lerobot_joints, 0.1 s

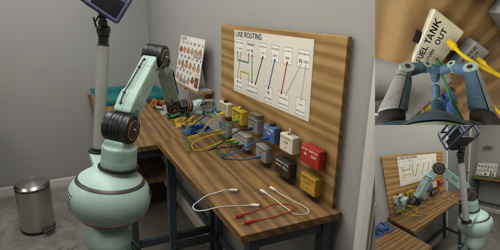R joints -47 38 105 57 -60 149, 557 364 158, 97 0 -24, -24 0 -97, 0, tips 0 -2 129, 4 7 129, -9 0 130. Torso joints 280. Base. Camera -290 -1508 714, 33 90 -29, 94 -35 -2
{"j1.pos": -47.1, "j2.pos": 37.9, "j3.pos": 105.3, "j4.pos": 56.9, "j5.pos": -60.2, "j6.pos": 149.3, "grip.pos": 0, "thumb_x.pos": 0.0, "thumb_y.pos": -1.9, "thumb_z.pos": 128.7, "index_x.pos": 4.0, "index_y.pos": 6.7, "index_z.pos": 129.4, "middle_x.pos": -9.3, "middle_y.pos": 0.1, "middle_z.pos": 129.8, "t1.pos": 280.1, "forward.pos": 0.0, "left.pos": 0.0, "turn_left.pos": 0.0}

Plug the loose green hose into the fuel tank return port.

{"j1.pos": -46.7, "j2.pos": 38.3, "j3.pos": 104.6, "j4.pos": 56.7, "j5.pos": -59.9, "j6.pos": 149.3, "grip.pos": 9, "thumb_x.pos": 0.0, "thumb_y.pos": 10.5, "thumb_z.pos": 118.9, "index_x.pos": -13.8, "index_y.pos": -8.2, "index_z.pos": 110.3, "middle_x.pos": 14.6, "middle_y.pos": -7.9, "middle_z.pos": 109.7, "t1.pos": 280.1, "forward.pos": 0.0, "left.pos": 0.0, "turn_left.pos": 0.0}
